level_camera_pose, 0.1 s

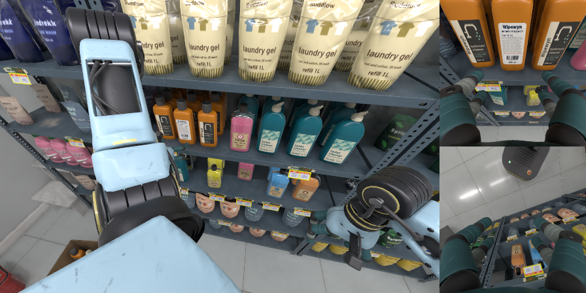R 270 447 144, 1 100 0, -85 1 53, 64, tips 19 -40 131, 19 40 131, -19 40 131, -19 -40 131. L -186 458 496, 17 42 89, 98 1 -20, 89, tips 19 53 131, 19 -52 131, -19 -52 131, -19 52 131. Camera 1607, 0 68 74, 100 0 0
R567612286501600500415501553064t500500500i500500500m500500500r500500500 L453615374517542589598501480089t500500500i500500500m500500500r500500500

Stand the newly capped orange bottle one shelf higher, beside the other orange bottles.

L453614373518542589598501480088
